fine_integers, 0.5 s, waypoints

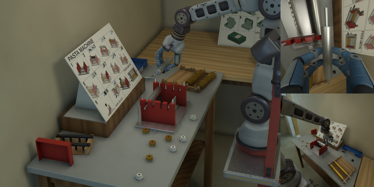R 747 -81 181, 39 -3 -92, 92 -8 39, 21, tips 19 -18 145, 18 20 146, -18 20 146, -18 -18 146. Base. Camera 191 1615 976, 33 -82 -46, -94 -35 -5
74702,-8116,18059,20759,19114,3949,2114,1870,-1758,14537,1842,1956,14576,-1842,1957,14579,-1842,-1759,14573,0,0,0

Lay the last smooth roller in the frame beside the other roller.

73004,3398,16916,19103,18799,5567,616,1867,165,13597,1842,-1100,13075,-1842,-1093,13081,-1842,1298,12986,0,0,0
